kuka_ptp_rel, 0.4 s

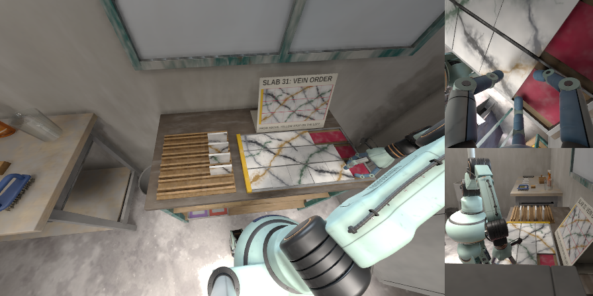R joints 63 59 71 15 72 19, 280 -455 47, 0 42 -91, 0 -91 -42, 58, tips 0 -38 147, 32 18 146, -32 18 146. Torso joints 322. Base. Head -6 57. Camera 37 203 710, 54 -5 -84, -10 -100 0

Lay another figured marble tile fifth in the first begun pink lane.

PTP_REL {A1 -0.23, A2 -0.86, A3 1.99, A4 0.19, A5 -1.15, A6 -0.13}
GRIP(59.4)
SET_index({index_x 0.8, index_y 1.8, index_z 0.4})
SET_middle({middle_x -0.7, middle_y 1.7, middle_z 0.2})
